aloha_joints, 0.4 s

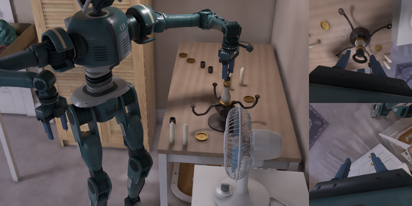R joints 79 95 -73 130 -88 89 -161, 316 -376 1082, 9 2 -100, -29 96 -1, 60. L joints 72 71 -61 101 87 -103 -132, 431 397 1092, 0 0 -100, 34 -94 0, 58. Torso joints 487. Base. Camera 1464 -779 1940, -68 50 -54, 61 79 -3
[1.262, 1.246, -1.071, 1.765, 1.513, -1.792, -2.304, 0.53, 1.374, 1.656, -1.280, 2.276, -1.530, 1.552, -2.811, 0.55, 0.487, 0.000, 0.000, 0.000]

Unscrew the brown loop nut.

[1.262, 1.246, -1.071, 1.765, 1.513, -1.791, -2.304, 0.46, 1.375, 1.656, -1.280, 2.276, -1.530, 1.552, -2.811, 0.55, 0.487, 0.000, 0.000, 0.000]
